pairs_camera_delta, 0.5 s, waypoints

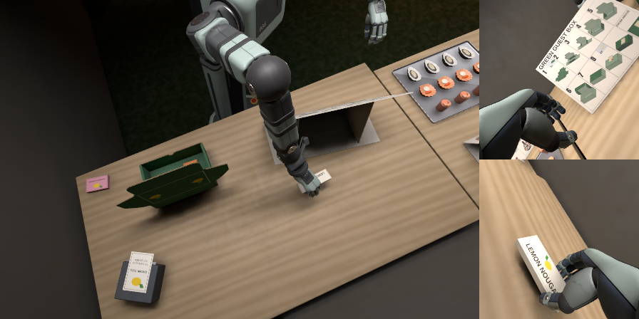R 241 89 913, 10 32 94, 70 65 -29, 35, tips 12 14 104, 17 64 105, 3 60 105, -10 56 102. L 474 -444 952, 10 58 81, -11 -80 59, 31, tips 12 -18 104, 18 -61 105, 3 -61 105, -11 -61 102. Base. Camera 1732, -6 -36 -93

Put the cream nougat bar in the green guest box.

R: position x=-69 y=+8 z=-39 rotation rx=-1.0 ry=-5.0 rz=-13.2 grip=-15 thumb thumb_x=+2 thumb_y=+34 thumb_z=-11 index index_x=+0 index_y=-20 index_z=-5 middle middle_x=+1 middle_y=-13 middle_z=-4 ring ring_x=+0 ring_y=-3 ring_z=-1 | L: position x=+1 y=+0 z=+0 thumb thumb_x=+0 thumb_y=+0 thumb_z=+0 index index_x=+0 index_y=+0 index_z=+0 middle middle_x=+0 middle_y=+0 middle_z=+0 ring ring_x=+0 ring_y=+0 ring_z=+0 | base forward=+0 left=+0 turn_left=+0.0
